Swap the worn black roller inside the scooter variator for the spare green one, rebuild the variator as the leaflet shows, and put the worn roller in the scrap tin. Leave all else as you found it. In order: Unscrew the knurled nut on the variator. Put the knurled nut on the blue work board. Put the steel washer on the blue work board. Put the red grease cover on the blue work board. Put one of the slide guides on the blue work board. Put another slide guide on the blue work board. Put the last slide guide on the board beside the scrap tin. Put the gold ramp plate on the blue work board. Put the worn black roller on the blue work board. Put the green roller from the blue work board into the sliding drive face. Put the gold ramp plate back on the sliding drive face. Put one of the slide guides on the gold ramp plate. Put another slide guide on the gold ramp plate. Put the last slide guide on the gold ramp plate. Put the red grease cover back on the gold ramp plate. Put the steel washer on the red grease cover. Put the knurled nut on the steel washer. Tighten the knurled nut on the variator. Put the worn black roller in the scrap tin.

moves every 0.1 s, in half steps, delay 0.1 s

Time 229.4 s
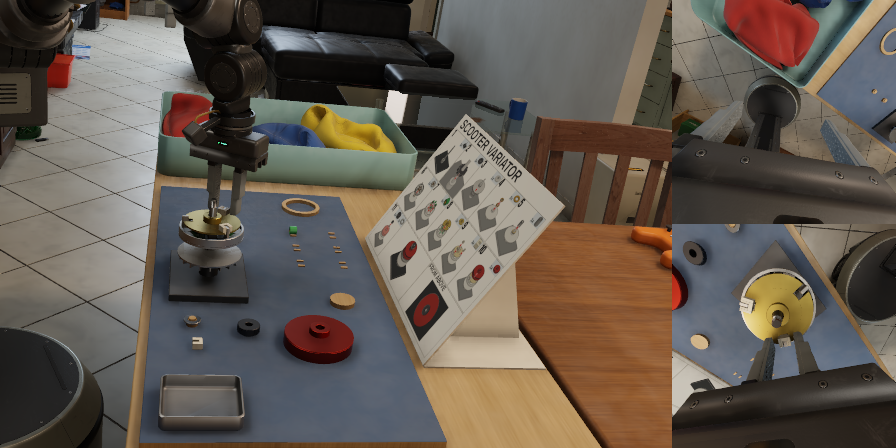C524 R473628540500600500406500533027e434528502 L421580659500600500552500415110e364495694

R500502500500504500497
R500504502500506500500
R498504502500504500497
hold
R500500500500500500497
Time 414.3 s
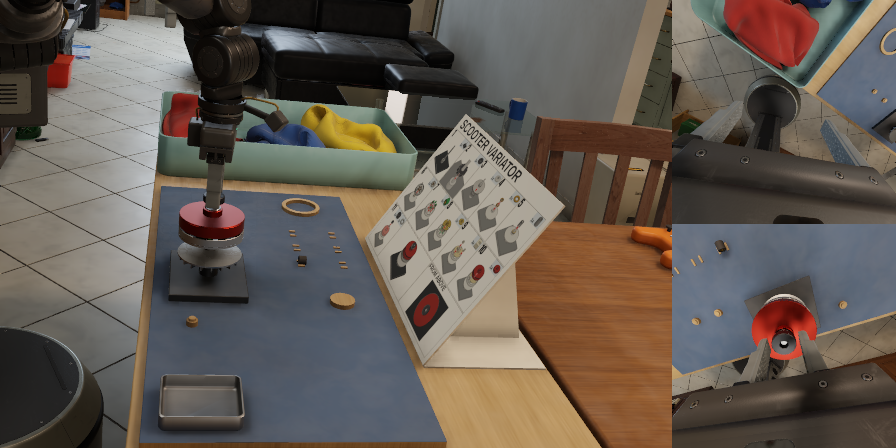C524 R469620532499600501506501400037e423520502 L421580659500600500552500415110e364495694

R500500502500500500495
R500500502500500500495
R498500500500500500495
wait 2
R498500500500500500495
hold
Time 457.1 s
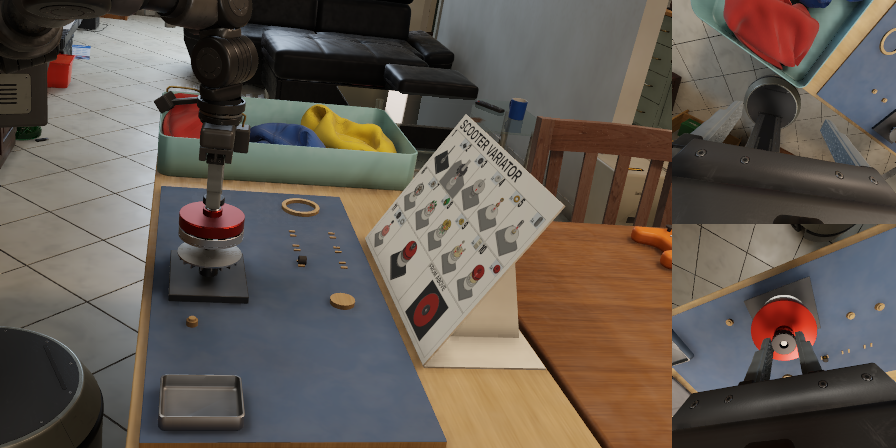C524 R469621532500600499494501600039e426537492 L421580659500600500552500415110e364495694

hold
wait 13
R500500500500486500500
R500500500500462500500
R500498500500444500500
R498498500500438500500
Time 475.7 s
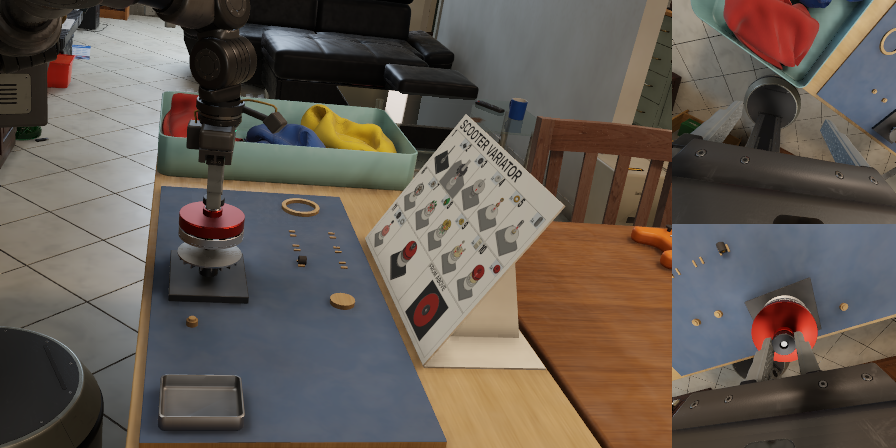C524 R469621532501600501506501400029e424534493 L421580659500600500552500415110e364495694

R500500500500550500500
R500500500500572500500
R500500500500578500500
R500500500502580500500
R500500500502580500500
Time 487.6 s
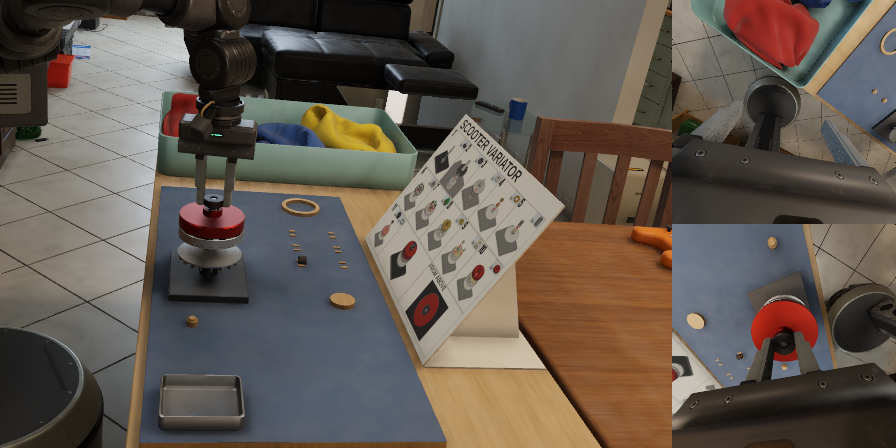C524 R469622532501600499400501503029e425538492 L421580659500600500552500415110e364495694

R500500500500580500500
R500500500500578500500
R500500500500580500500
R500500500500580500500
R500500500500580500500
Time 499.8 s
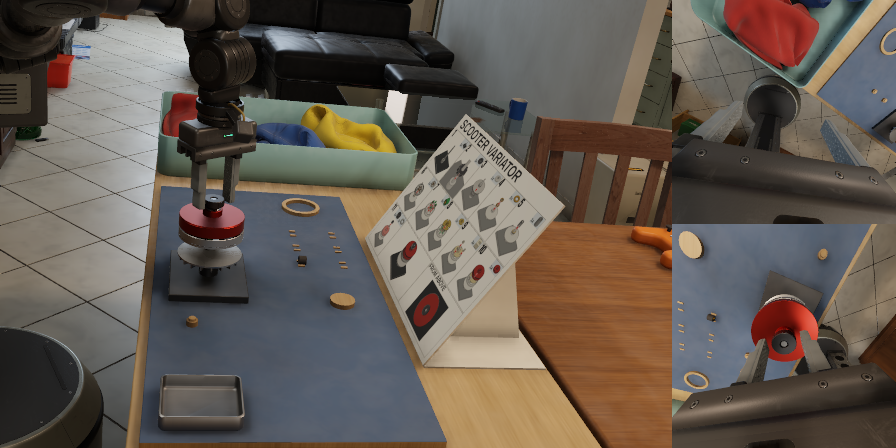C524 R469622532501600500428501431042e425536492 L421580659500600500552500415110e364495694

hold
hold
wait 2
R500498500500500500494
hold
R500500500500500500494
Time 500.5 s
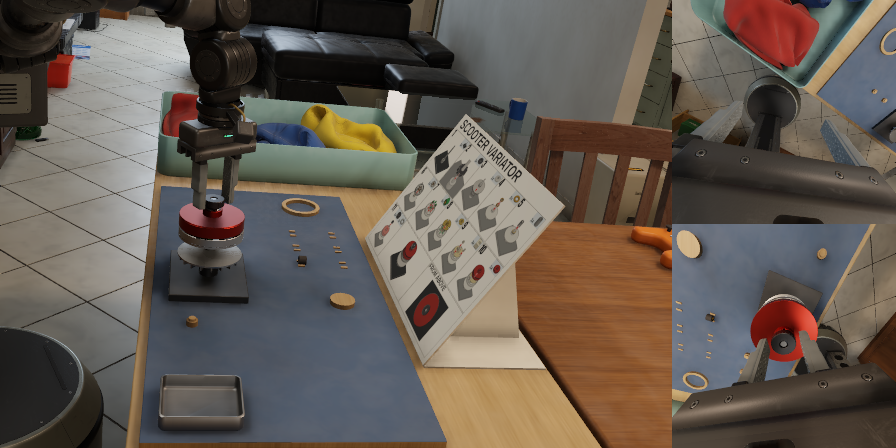C524 R469622532500600500428500431037e425535493 L421580659500600500552500415110e364495694

R500500500500500500494
hold
R500500500500500500494
R498500500500500500504
R498500502500500500504
hold
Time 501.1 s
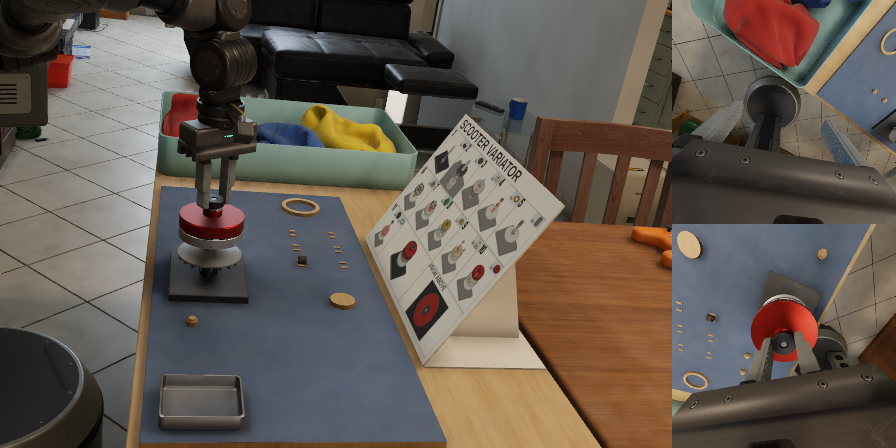C524 R469622532500600500428501431029e425535493 L421580659500600500552500415110e364495694

R498500500500500502504
hold
hold
hold
R500500500500500500500
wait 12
R500500500500508500500
R500500500500520500500
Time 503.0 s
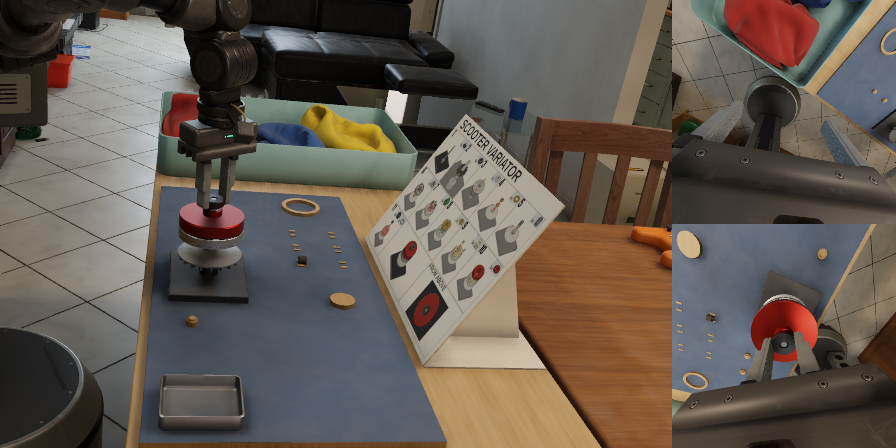C524 R469622532500600501427501431029e425535493 L421580659500600500552500415110e364495694

R500500500500528500500
R500500500500532500500
R500500500500532500500
R500500500500532500500
R500500500500532500500
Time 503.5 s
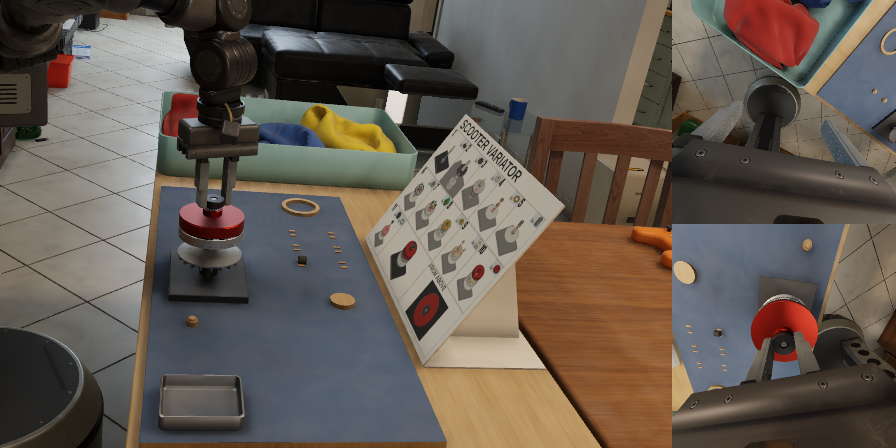C524 R469622532500600500412501452029e425536492 L421580659500600500552500415110e364495694

R500500500500532500500
R500500500500532500500
R500500500500532500500
R500500500500532500500
R500500500500532500500
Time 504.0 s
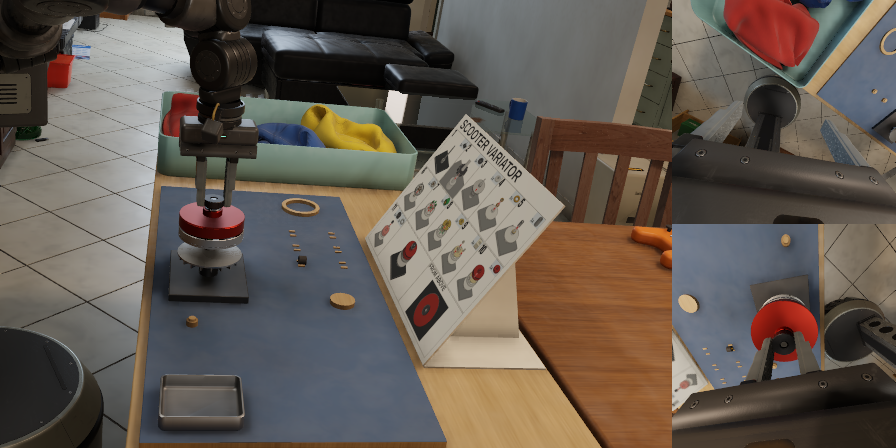C524 R469622532500600500402501480029e425536492 L421580659500600500552500415110e364495694

R500500500500532500500
R500500500500532500500
R500500500500532500500
R498500500500532500500
R498500500500532500500
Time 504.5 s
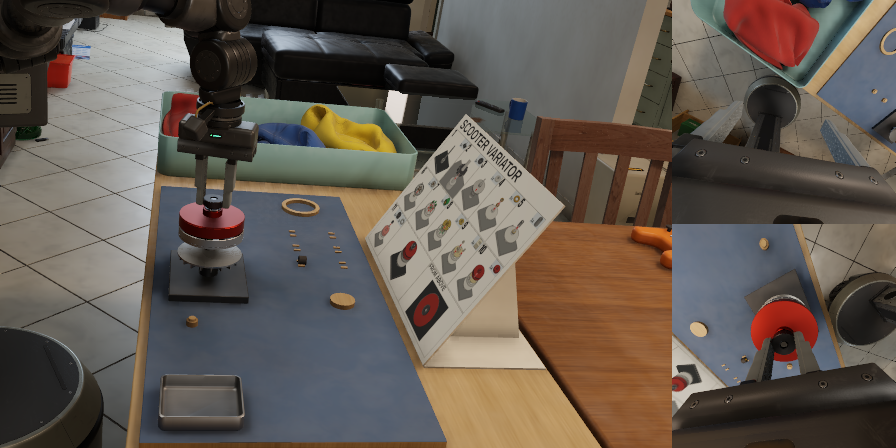C524 R469622532501600500400501509029e425537492 L421580659500600500552500415110e364495694

R498500500500532500500
R500500500500526500500
hold
hold
hold
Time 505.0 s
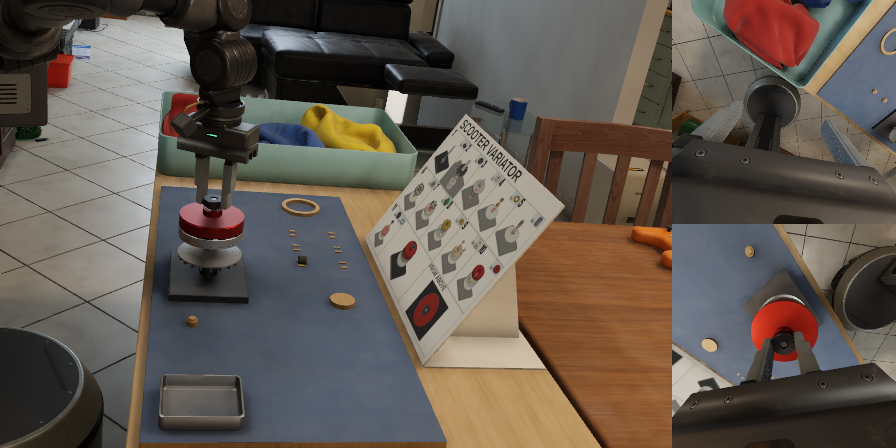C524 R469622532501600500404501528029e425537492 L421580659500600500552500415110e364495694

R498500500500518500500
R498500500500546500500
R500500500500566502500
R500500500500574502500
R500500500500574500500
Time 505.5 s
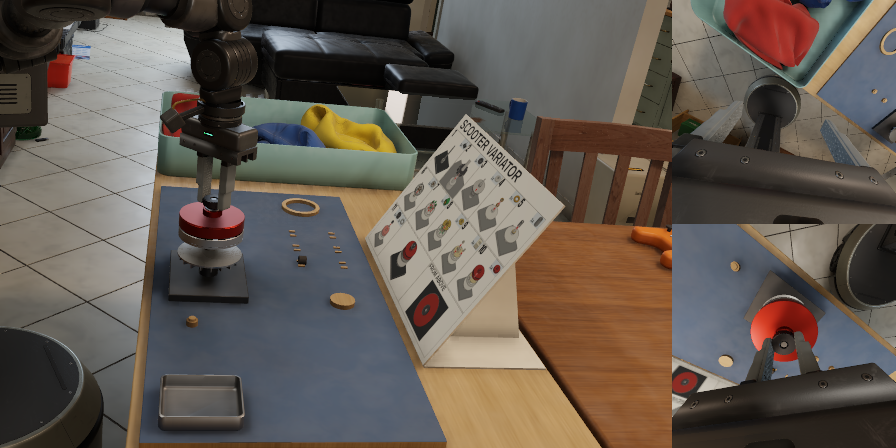C524 R469622532500600500419500559029e426538492 L421580659500600500552500415110e364495694

R500500500500576500500
R500500500500574500500
R500500500500576500500
R500500500500576500500
R500500500500558500500
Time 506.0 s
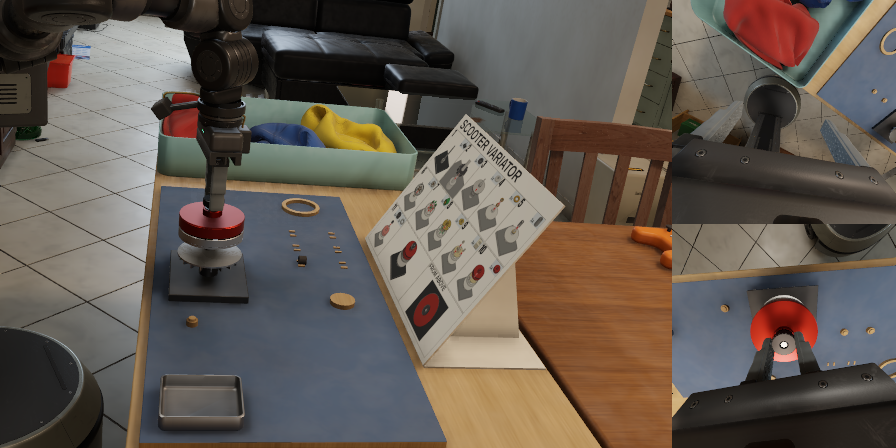C524 R469622532500600500474500597029e426539491 L421580659500600500552500415110e364495694

R500500500500530500500
R500500500500512500504
hold
hold
hold
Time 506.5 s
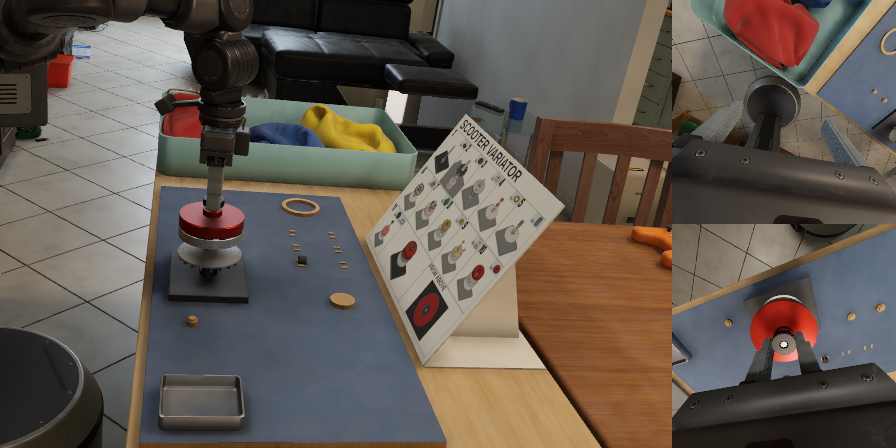C524 R469622532500600500493500600030e426540491 L421580659500600500552500415110e364495694

hold
hold
R500500500500500500515
hold
hold
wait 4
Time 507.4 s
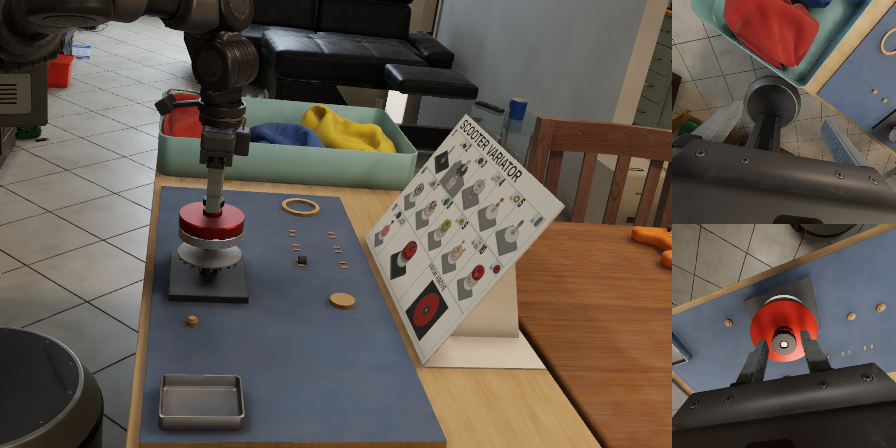C524 R469622532500600500493500600045e426540491 L421580659500600500552500415110e364495694

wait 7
R500500500500486500500
R500500500500462500500
R498498500500444500500
R498498500500438500500
R500500500500438500500
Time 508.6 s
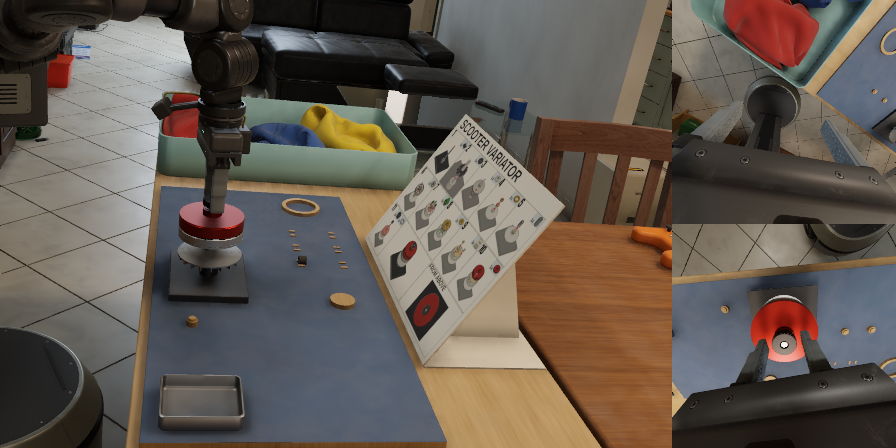C524 R469622532500600500464500593045e426539491 L421580659500600500552500415110e364495694

R500500500500438500500
R500500500500438500500
R500498500500438500500
R500498500500438498500
R500500502500438498500
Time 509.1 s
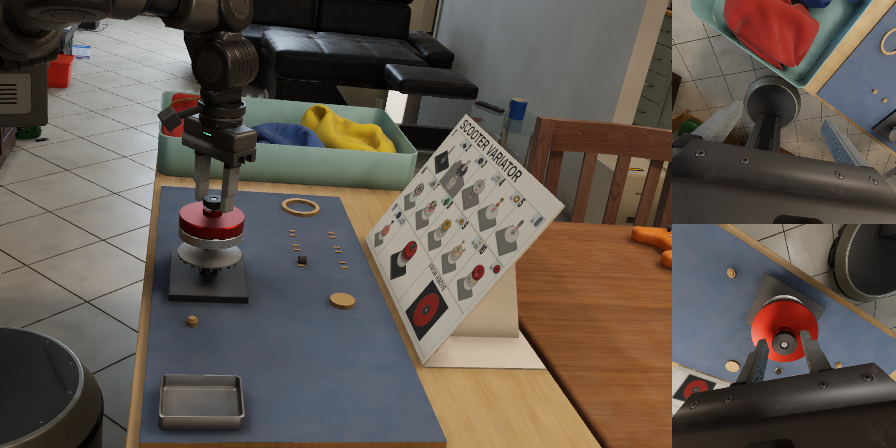C524 R469622531500600500418500557045e426538492 L421580659500600500552500415110e364495694

R500500502500440500500
R500500500500438500500
R500498500500438500500
R498498500500438500500
R498500500500438500500
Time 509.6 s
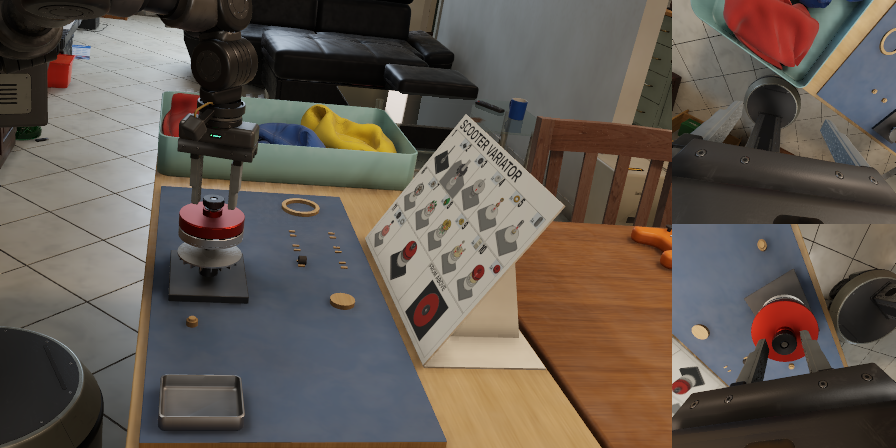C524 R469622532500600500400500503045e425537492 L421580659500600500552500415110e364495694

R500500500500438500500
R500500500500438500500
R500500500500440500500
R500500500500440500500
R500500502500438500500
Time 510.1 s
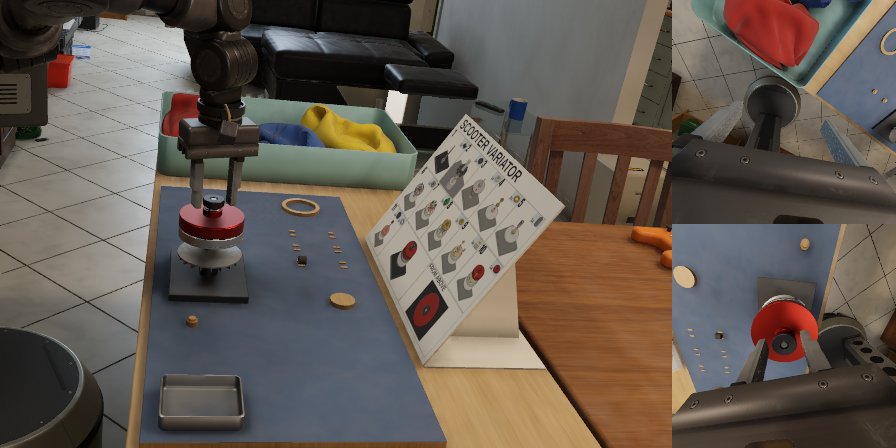C524 R469622532500600500415500448045e425536492 L421580659500600500552500415110e364495694

R498500502500438500500
R498500500500438498500
R500498498500438498500
R500498500500440500500
R500500500500440500500
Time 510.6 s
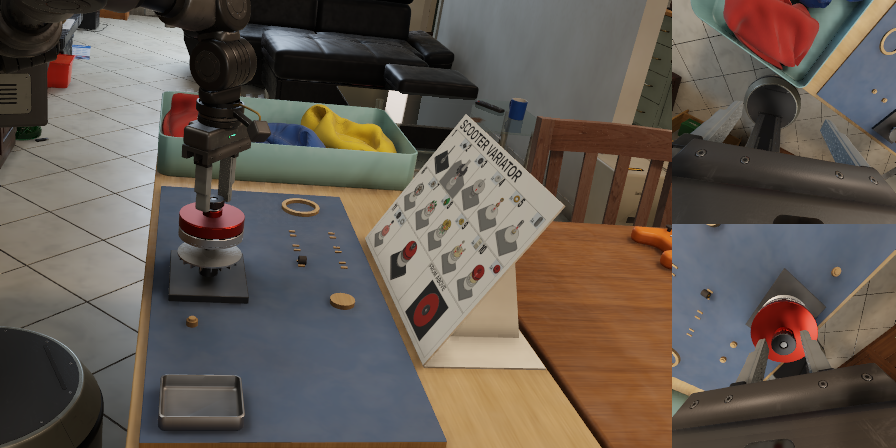C524 R469622532501600500457501410045e425535492 L421580659500600500552500415110e364495694

R500500500500438500500
R500500500500438500500
R500500500500452500500
R500500500500476500500
R500498502
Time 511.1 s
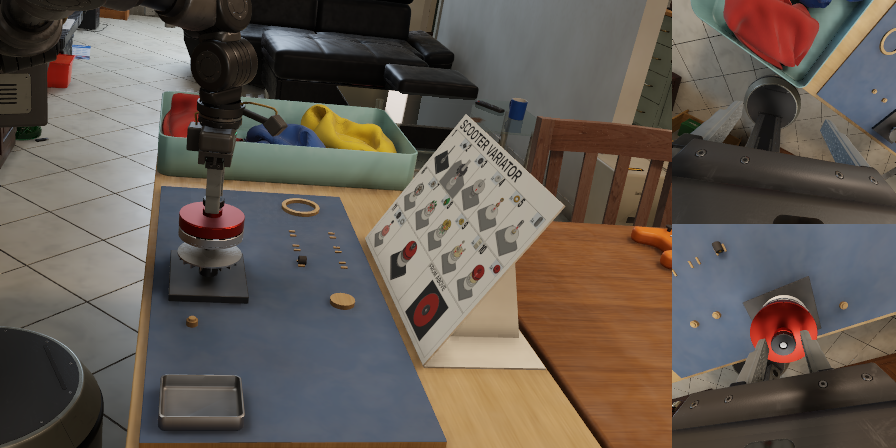C524 R469622531500600500506500400045e425534493 L421580659500600500552500415110e364495694

hold
hold
R498500500
hold
hold
hold
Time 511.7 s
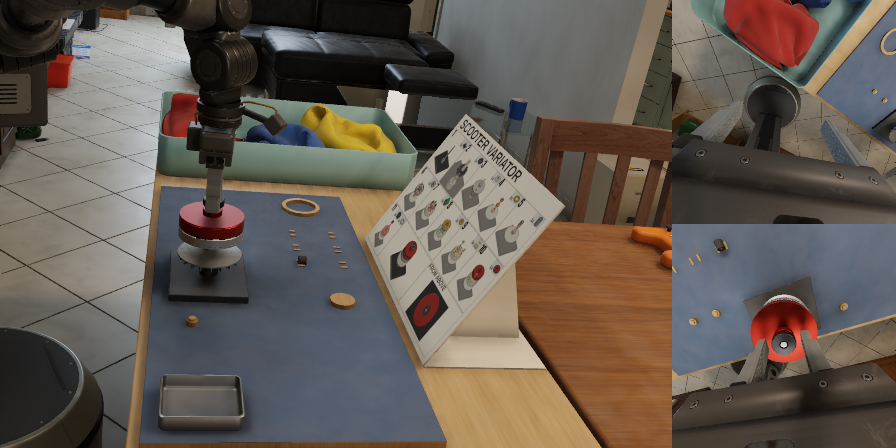C524 R469622532500600501507500400045e425534493 L421580659500600500552500415110e364495694

R500500500500500500494
hold
R500500500500500500494
R500500500500500500494
hold
R500498500500500500494
R500498500500500500494
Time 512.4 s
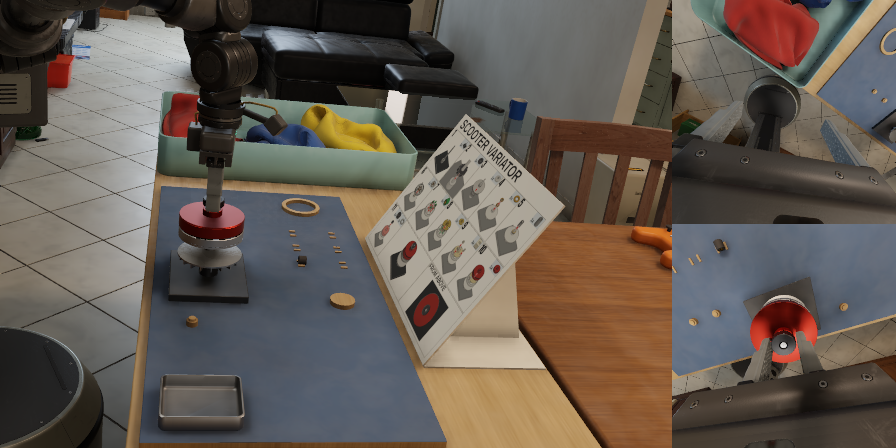C524 R469622532500600501507501400033e425534493 L421580659500600500552500415110e364495694

hold
R498500500500500500494
hold
R498500500500500500494
hold
R500500500
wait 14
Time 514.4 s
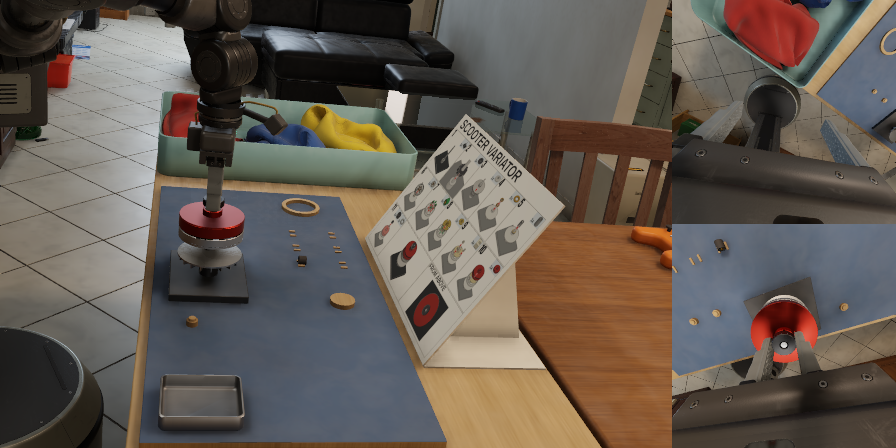C524 R469622532500600501507501400030e425534493 L421580659500600500552500415110e364495694

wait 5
R500500500500518500500
R500500500500550500500
R500500500500574500500
R500500500500582500500
R500500500500584500500
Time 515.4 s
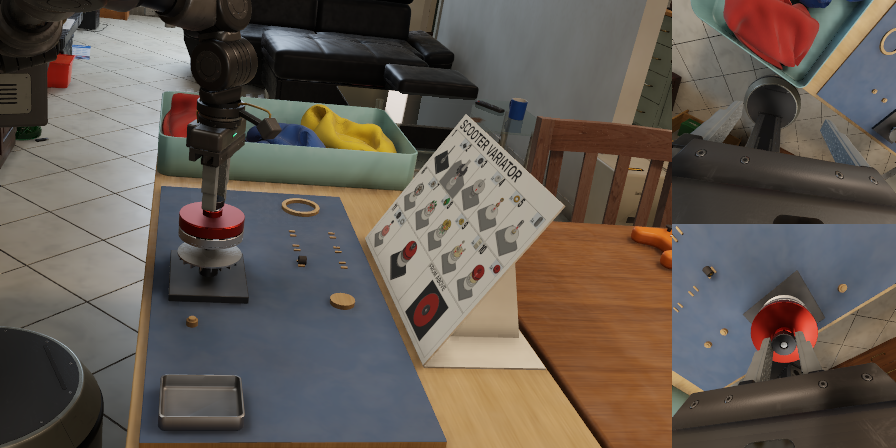C524 R469622532500600500469500405032e425535493 L421580659500600500552500415110e364495694

R498500500502582500500
R500500500502580500500
R500500500500582500500
R500500500500582500500
R500500500502570500500
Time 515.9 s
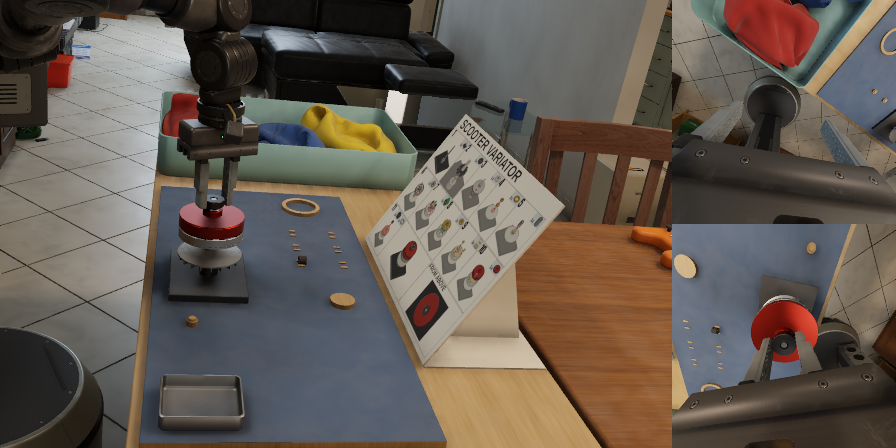C524 R469622532500600500413500451032e425536492 L421580659500600500552500415110e364495694

R500500500502550500500
R500500500500534500500
R500500502500526500500
R500500502500526500500
R500500500500530500500
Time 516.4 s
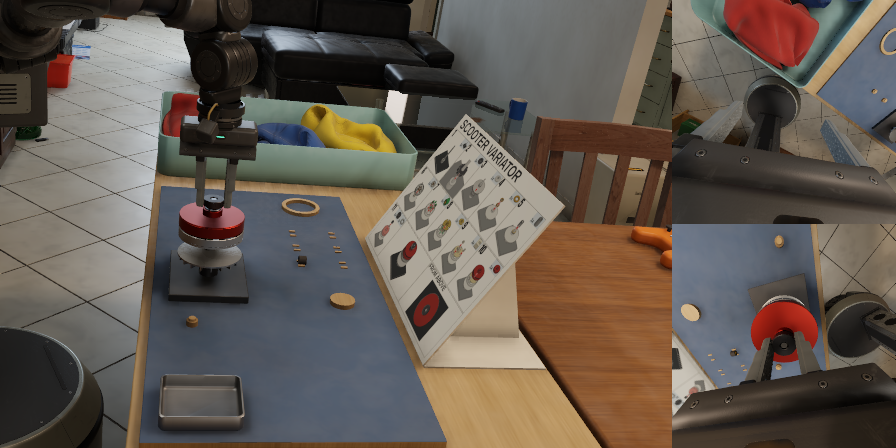C524 R469622531500600500401500487030e425537492 L421580659500600500552500415110e364495694

R500500500500530500500
R500500500500528500500
R500500500500528500504
R500500500500542500500
R500500500500562500500
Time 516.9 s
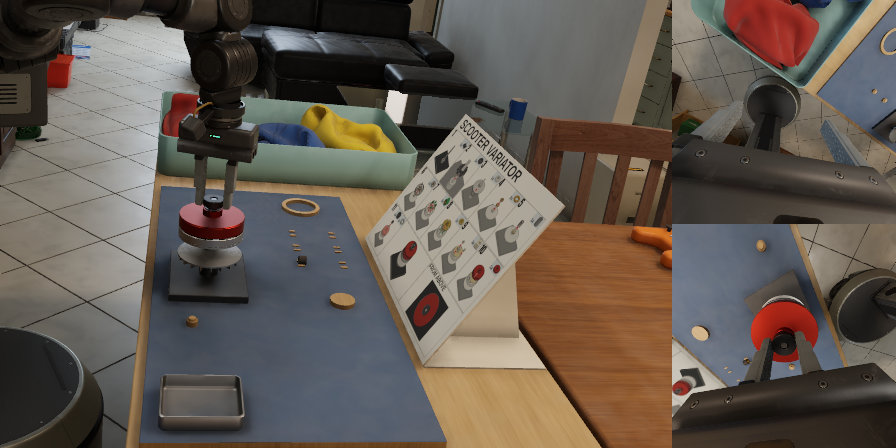C524 R469622531500600500401500514032e426538492 L421580659500600500552500415110e364495694

R500500500500576500500
R500500500500582500500
R500500500500582500500
R500500500500580500504
R500500500500582500504
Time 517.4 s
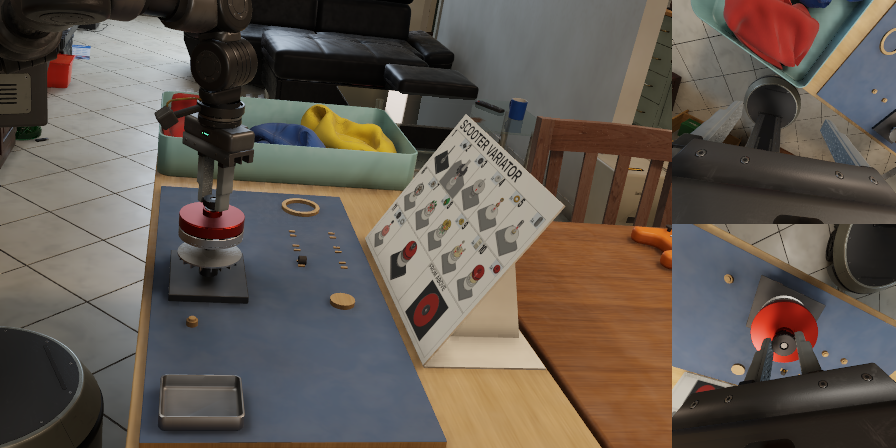C524 R469622531500600500433500574031e426539491 L421580659500600500552500415110e364495694

R500500500500582500504
R500500500500582500500
R500500500500562500504
R500500500500530500504
R500500500498510500504
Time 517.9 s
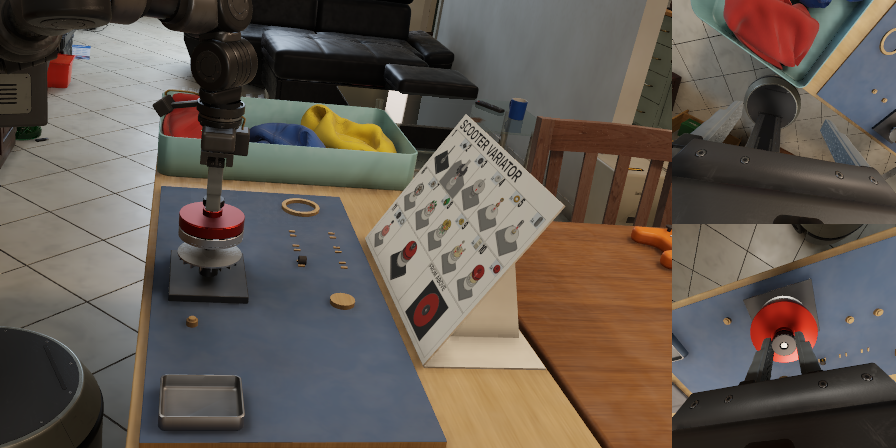C524 R469622532500600500491500600031e426540491 L421580659500600500552500415110e364495694

hold
hold
R500498500500502500500
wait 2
R500500500500500500515
hold
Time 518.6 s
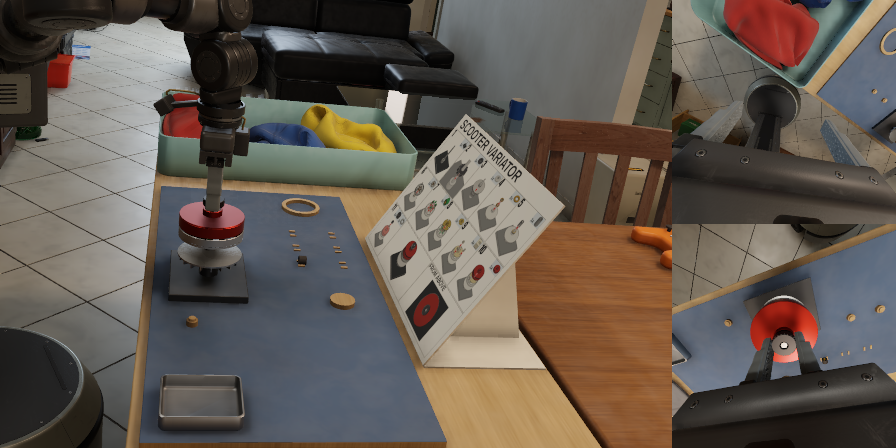C524 R469622532500600500492500600037e426540491 L421580659500600500552500415110e364495694

hold
hold
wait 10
R500498500500486500500
R500498500500462500500
R498500500500444500500
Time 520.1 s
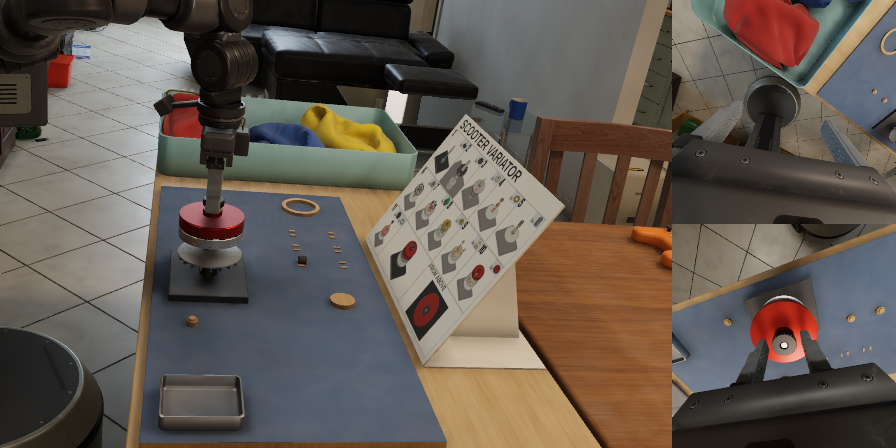C524 R469622532500600500488500599045e426540491 L421580659500600500552500415110e364495694

R498500500500438500500
R500500502500438500500
R500500502500438500500
R500500500500438500500
R500500500500438500500
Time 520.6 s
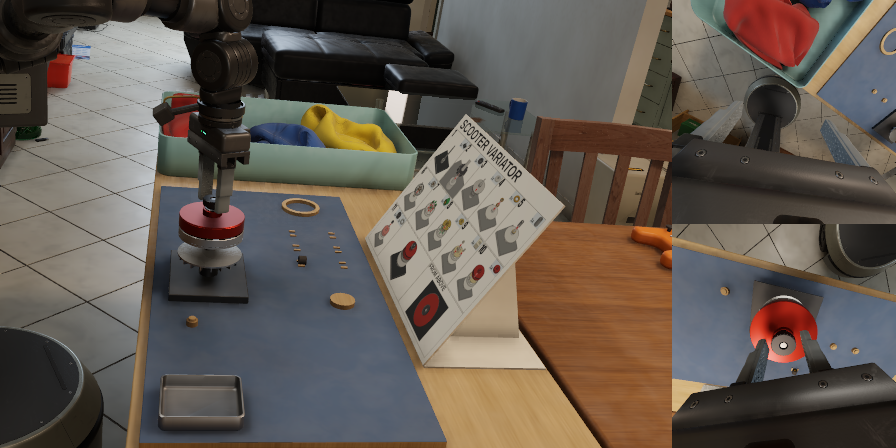C524 R469622532500600500437500578045e426539491 L421580659500600500552500415110e364495694

R500498500500438498500
R502498500500438498500
R500498500500438500500
R500500500500438500500
R500500500500440500500
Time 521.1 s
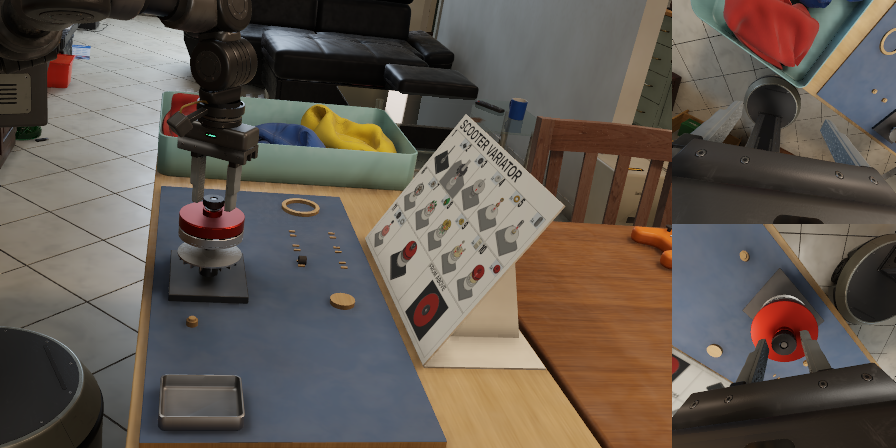C524 R469622532500600500405500531045e426538491 L421580659500600500552500415110e364495694

R500500500500440500500
R500500500500438500500
R500500500500438500500
R498498500500438500500
R498498502500438500500
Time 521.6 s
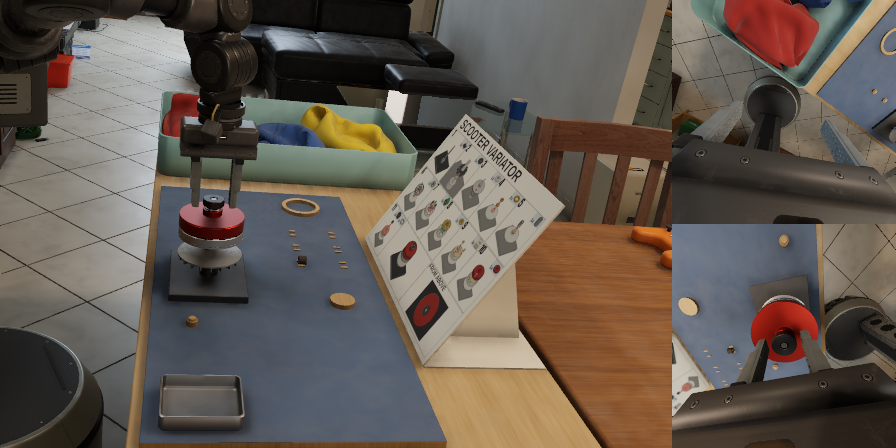C524 R469622532500600500404500474045e426538492 L421580659500600500552500415110e364495694

R500500502500438500500
R500500500500438500500
R500500498500438498500
R500500500500440498500
R500500500500438500500
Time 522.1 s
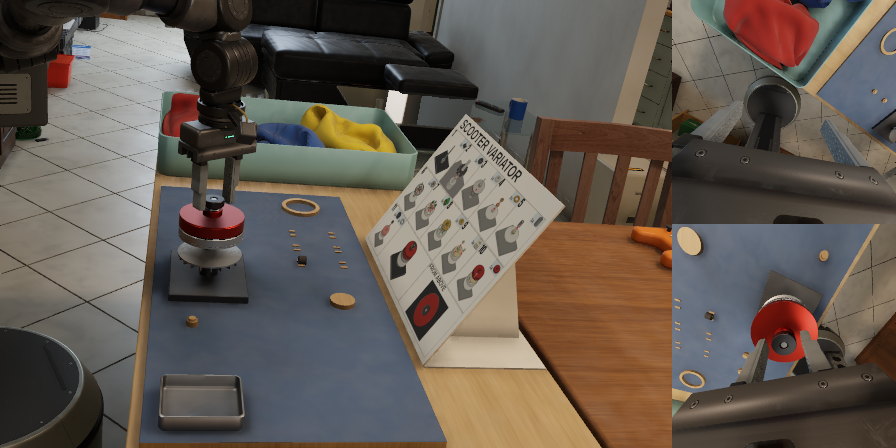C524 R469622532500600500434500425045e425536492 L421580659500600500552500415110e364495694

R500498500500438500500
R500500502500438500500
R498500502500438500500
R498500500500438500500
R500498500500452500500
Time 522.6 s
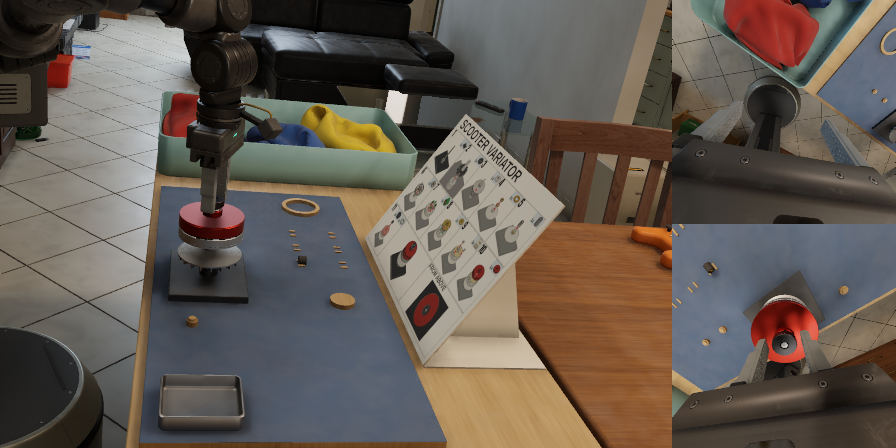C524 R469622532500600501486501401045e425536493 L421580659500600500552500415110e364495694

R500498500500478500500
hold
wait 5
R500500500500500500494
hold
R500500500500500500494
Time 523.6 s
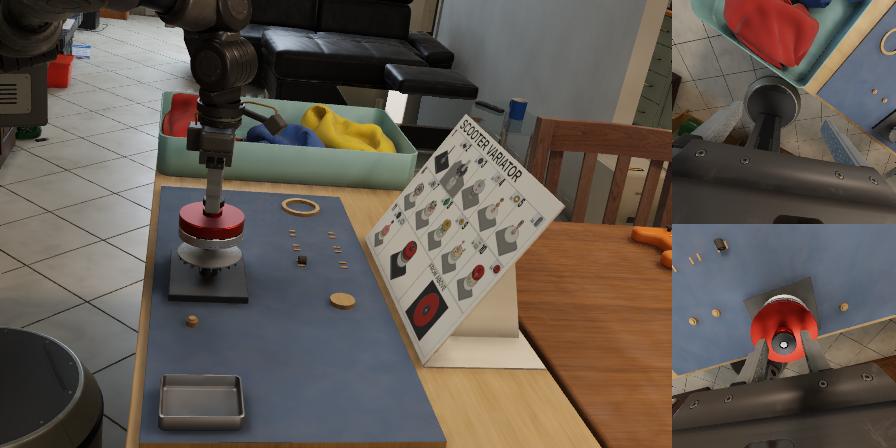C524 R469622532500600501508501400045e425535493 L421580659500600500552500415110e364495694

hold
R500500502500500500494
hold
R500500500500500500494
R500500500500500500494
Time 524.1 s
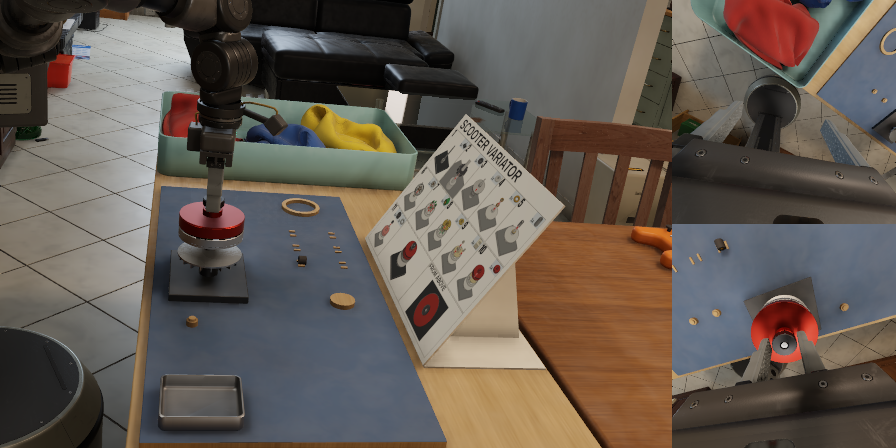C524 R469622532500600501508501400033e425535493 L421580659500600500552500415110e364495694

R500498500500500500494
R498498500500500500494
hold
R498498500500500500494
hold
hold
hold
hold
hold
hold
R500498500
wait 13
R500498500500516500500
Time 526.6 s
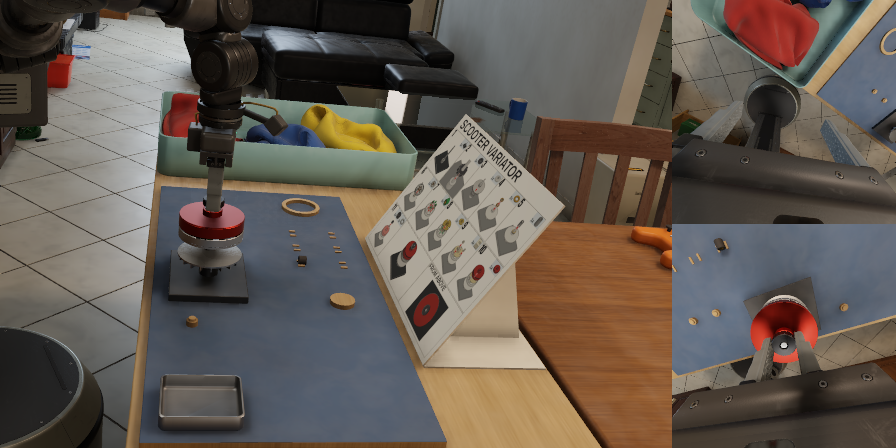C524 R469622532500600501508501400030e425535493 L421580659500600500552500415110e364495694

R500498500500544500500
R500500500500568500500
R498500500500574500504
R498500500500574500500
R500500500500574500500
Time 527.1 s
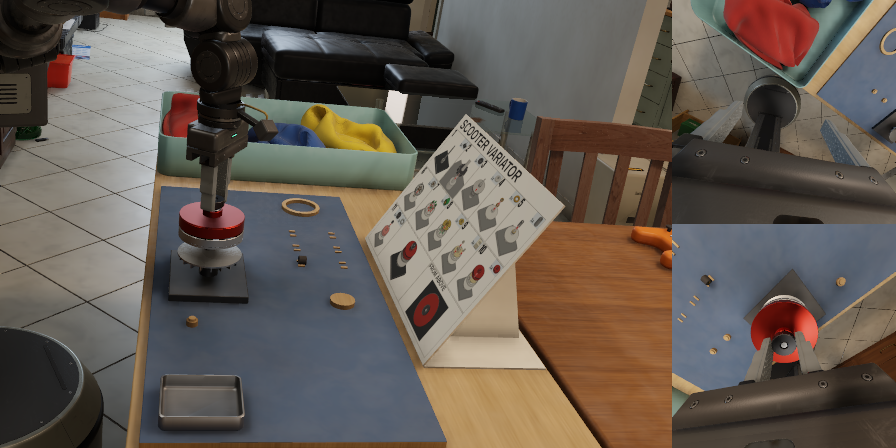C524 R469622532500600500461500408031e425536492 L421580659500600500552500415110e364495694

R500500500502572500504
R498500500502574500500
R498500500500576500500
R500500498500558500504
R500500498500530500500
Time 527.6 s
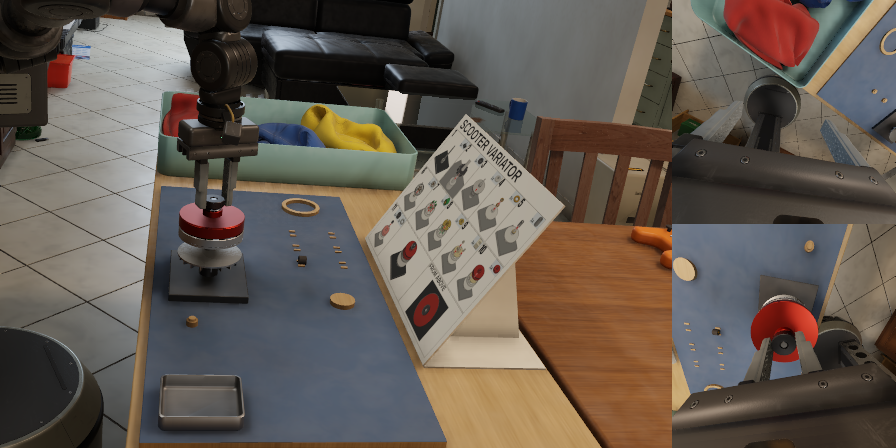C524 R469622532500600500412500452032e425537492 L421580659500600500552500415110e364495694

hold
hold
R498500500500500500504
hold
hold
R498500500500500500515
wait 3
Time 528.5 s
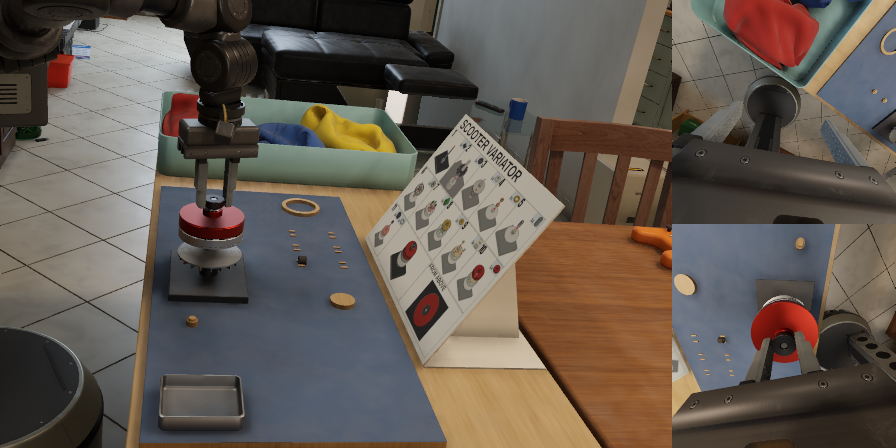C524 R469622531500600500409500459031e425537492 L421580659500600500552500415110e364495694

hold
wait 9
R500500502500500500460
R500500502500500500460e500490504
R500500502500500500460
R500498500500500500469
